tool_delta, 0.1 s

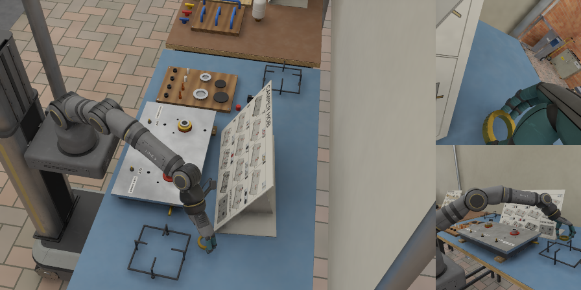R 1 1205 668, 0 100 -1, 42 -1 -91, 39, tips 13 12 105, 20 63 105, 5 64 105. Base. Camera 1229, 2 76 65, 100 -3 0

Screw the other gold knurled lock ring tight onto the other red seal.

R501500479500500500485t502526494i499488497m500487496
